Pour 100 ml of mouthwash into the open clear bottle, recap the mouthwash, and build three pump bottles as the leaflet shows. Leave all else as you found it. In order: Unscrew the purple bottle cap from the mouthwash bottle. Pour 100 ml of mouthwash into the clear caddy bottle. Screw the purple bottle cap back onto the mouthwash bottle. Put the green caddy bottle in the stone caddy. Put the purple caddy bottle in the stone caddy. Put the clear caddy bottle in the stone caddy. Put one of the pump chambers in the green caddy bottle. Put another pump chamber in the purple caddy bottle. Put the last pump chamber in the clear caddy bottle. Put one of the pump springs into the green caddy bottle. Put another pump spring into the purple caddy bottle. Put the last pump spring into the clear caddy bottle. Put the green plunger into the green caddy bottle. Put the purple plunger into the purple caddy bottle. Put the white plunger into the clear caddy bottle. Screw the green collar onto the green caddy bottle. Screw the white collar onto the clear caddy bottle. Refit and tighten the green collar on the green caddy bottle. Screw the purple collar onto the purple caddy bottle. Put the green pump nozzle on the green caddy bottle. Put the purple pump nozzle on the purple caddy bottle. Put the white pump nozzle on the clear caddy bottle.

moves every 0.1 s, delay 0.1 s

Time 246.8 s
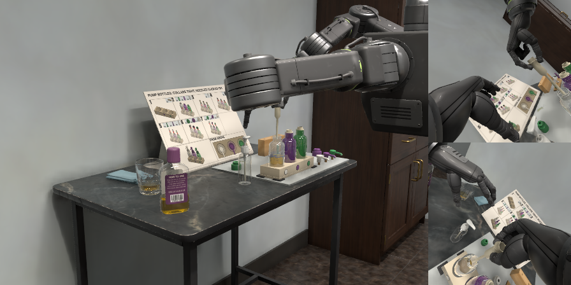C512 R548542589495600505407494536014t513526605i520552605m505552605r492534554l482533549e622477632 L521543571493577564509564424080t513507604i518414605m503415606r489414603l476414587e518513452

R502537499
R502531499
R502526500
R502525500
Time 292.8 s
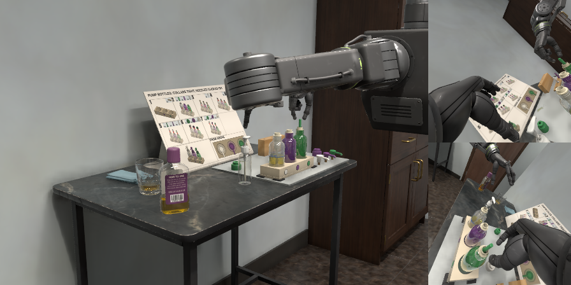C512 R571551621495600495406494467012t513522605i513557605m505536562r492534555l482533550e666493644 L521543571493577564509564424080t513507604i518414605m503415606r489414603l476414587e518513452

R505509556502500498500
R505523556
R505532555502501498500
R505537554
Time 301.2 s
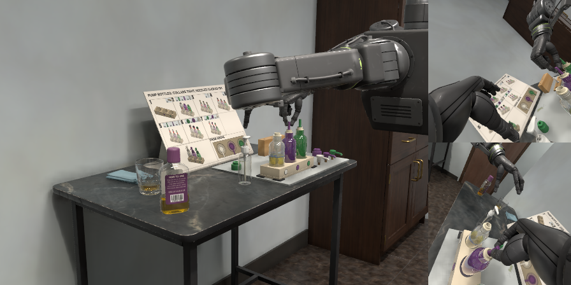C512 R559555603492600495406491467000t514532604i514548606m505537557r492535551l482534546e647487644 L521543571493577564509564424080t513507604i518414605m503415606r489414603l476414587e518512452

hold
Rt499503500
Rt500501500i500499500
Rt500499500i500501500
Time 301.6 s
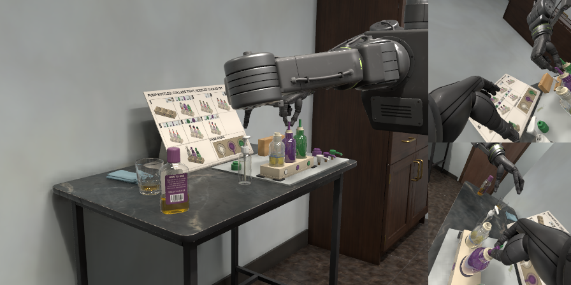C512 R560555603492600495406491468000t513531605i514549606m505537557r492535551l482534546e647487644 L521543571493577564509564424080t513507604i518414605m503415606r489414603l476414587e518512452

Ri500502500
R501500499t500498500i500502500
Rt501497500i500503500
Rt500494500i499506500m500500501r500500501
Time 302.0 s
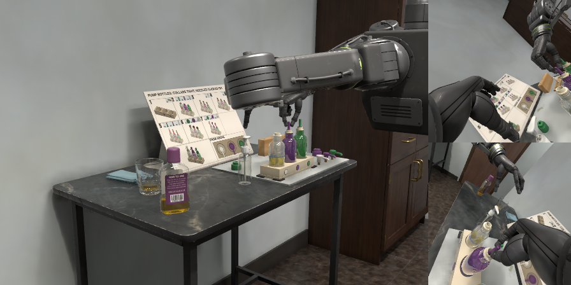C512 R560556603492600495406491468002t514529604i514551606m505537557r492535551l482534546e647487644 L521543571493577564509564424080t513507604i518414605m503415606r489414603l476414587e518512452

Rt499494500m500499503r500500502l500500501
Rt499495500
Rt499497500m500499503r500500502l500500501
Rm500500502l500500501
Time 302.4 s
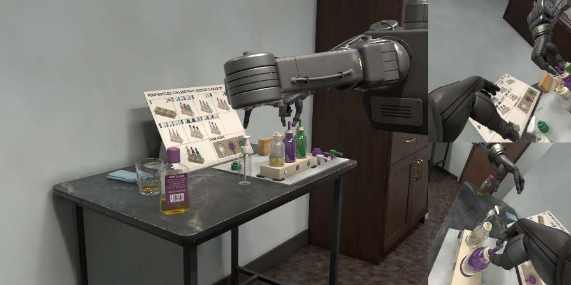C512 R560556603492600495406491467010t513523604i513556606m505536560r492535553l482534547e647487644 L521543571493577564509564424080t513507604i518414605m503415606r489414603l476414587e518512452

Rr500500502l500500501
Rt500499500l500500501
Rm500500501
R501498501r500499501l501499502
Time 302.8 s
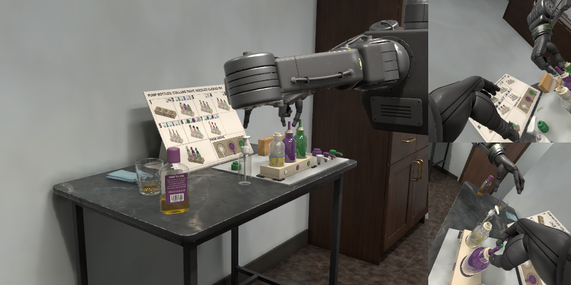C512 R560556603492600495406491467012t513522604i513556606m506536562r492535554l481534549e647487644 L521543571493577564509564424080t513507604i518414605m503415606r489414603l476414587e518512452

R502490506500502500500
R503483515500504500500
R505482532500508499500
R506488548501512498500
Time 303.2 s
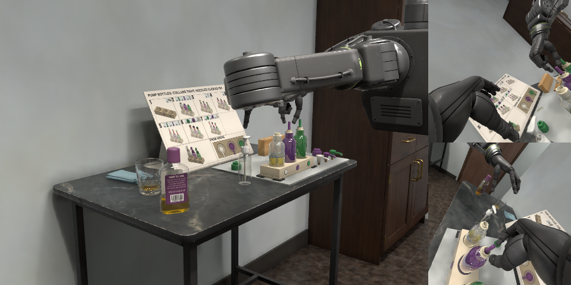C512 R560552607492600496405491471012t513522604i513556606m506536562r492534555l482533550e651486644 L521543571493577564509564424080t513507604i518414605m503415606r489414603l476414587e518512452

R507502558501515497500
R508516560501516497500e517518504
R508528559501516497500
R508535557501515497500
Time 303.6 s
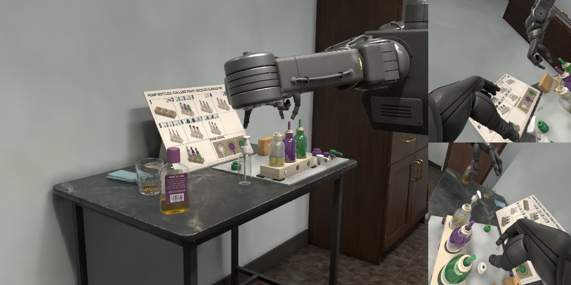C512 R562555626494600497401494487012t513522604i513556606m506536562r492534555l482533550e657490645 L521543571493577564509564424080t513507604i518414605m503415606r489414603l476414587e518512452

R508538556501515497500
R508539556501514497500e501527504
R507540556501515497500e499524503
R507540556502515498500
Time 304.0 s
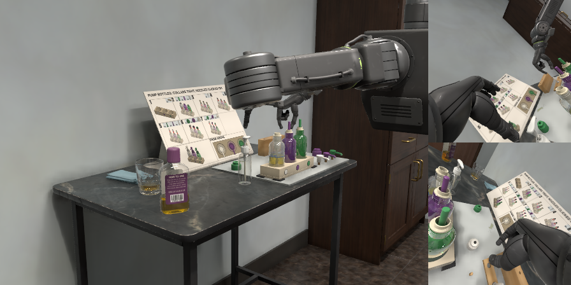C512 R563567644498600498400498503012t513522604i513556606m506536562r492534555l482533550e658498646 L521543571493577564509564424080t513507604i518414605m503415606r489414603l476414587e518512452

R507539552502514498500
R506536546502512498500
R505534533501509498500
R503530519501505499500
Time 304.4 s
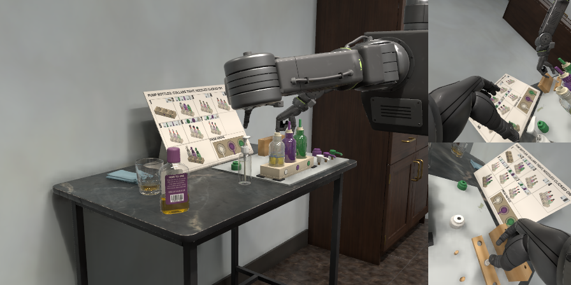C512 R565579659500600499401500517012t513522604i513556606m506536562r492534555l482533550e655504646 L521543571493577564509564424080t513507604i518414605m503415606r489414603l476414587e518512452

R502521507
hold
R501504500
hold
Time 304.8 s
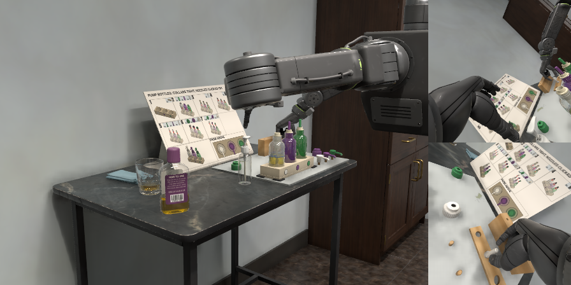C512 R565585661500600500402500519012t513522604i513556606m506536562r492534555l482533550e653506646 L521543571493577564509564424080t513507604i518414605m503415606r489414603l476414587e518512452

hold
hold
hold
hold
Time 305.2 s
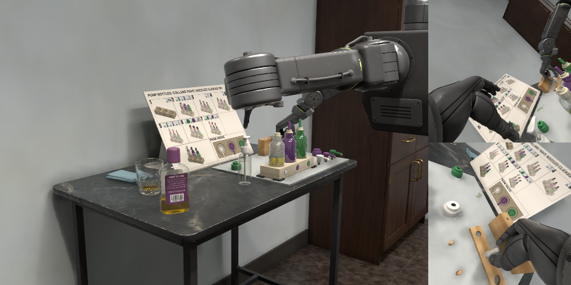C512 R565585662500600500402500519012t513522604i513556606m506536562r492534555l482533550e653506646 L521543571493577564509564424080t513507604i518414605m503415606r489414603l476414587e518512452

R500499498
hold
hold
hold
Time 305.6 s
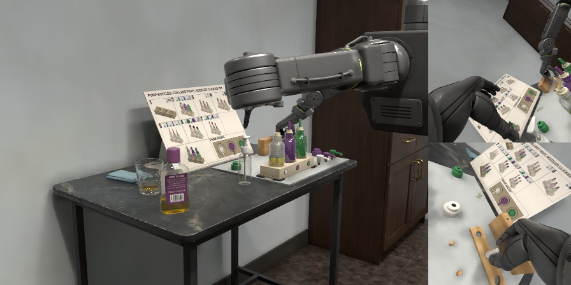C512 R565585661500600500402500519012t513522604i513556606m506536562r492534555l482533550e653506646 L521543571493577564509564424080t513507604i518414605m503415606r489414603l476414587e518512452

R501499499
hold
hold
Rt500505500i500494500
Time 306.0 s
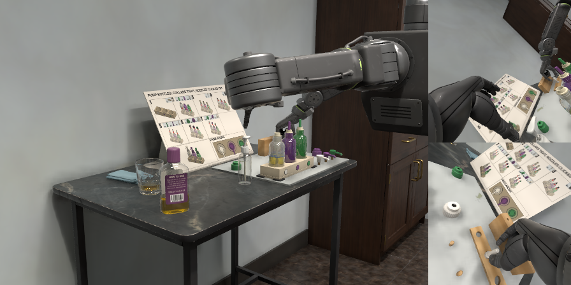C512 R565585661500600500402500519012t513522604i513556606m506536562r492534555l482533550e653506646 L521543571493577564509564424080t513507604i518414605m503415606r489414603l476414587e518512452

hold
Ri500493500
Rt500504500i501493500
Rt500504500i501493500
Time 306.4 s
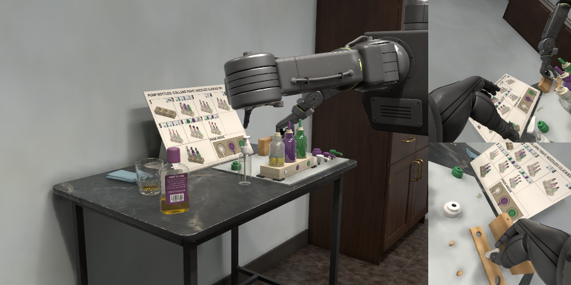C512 R565585661500600500402500519003t513527604i513549606m506536562r492534555l482533550e653506646 L521543571493577564509564424080t513507604i518414605m503415606r489414603l476414587e518512452

Rt500504500i501493499
Rt500501500i501496499
Rt500505499i501494498m500500499r500500499l500500499
Rm500500498r500500498l500500498
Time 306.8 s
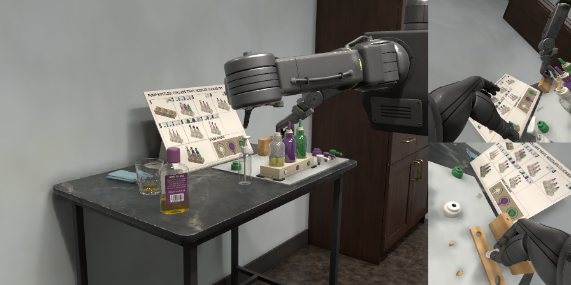C512 R565585661500600500402500519000t513528605i514545606m506536562r492534555l482533550e653506646 L521543571493577564509564424080t513507604i518414605m503415606r489414603l476414587e518512452

Rt501507498i501494498m500500497r500500497
Rm500500497l500500498
hold
R500493496
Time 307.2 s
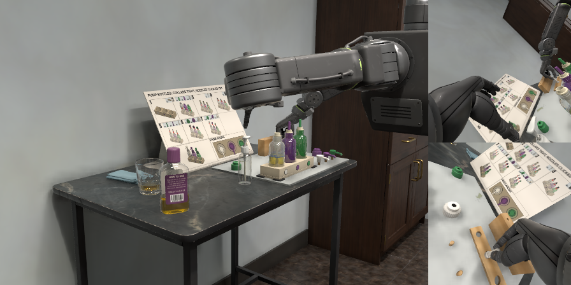C512 R565585661500600500402500519000t512529605i514545606m506536559r492534552l482533548e653506646 L521543571493577564509564424080t513507604i518414605m503415606r489414603l476414587e518512452

R498483491500501500500m500500498r500501499l500501499
R495473479500502499500e500482499
R490467465500503498500
R487464453499503497500
